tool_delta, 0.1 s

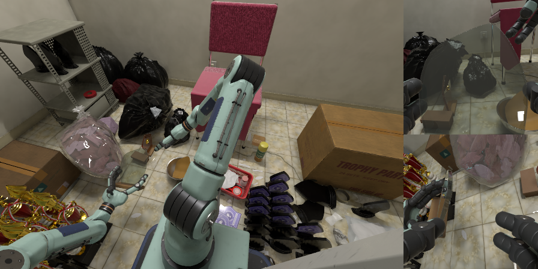R -216 715 566, -76 62 -20, 27 57 78, 64, tips 0 -45 176, 15 42 178, -15 42 178. L -378 796 441, 23 12 97, 97 2 -24, 131, tips 0 81 177, 15 -74 179, -15 -71 178. Camera 1095, 0 74 67, 100 0 0

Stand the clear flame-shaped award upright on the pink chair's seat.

R505474499514511509501t500501500i500502500m500502500 L501500500500501500485t500466503i500524503m500525501
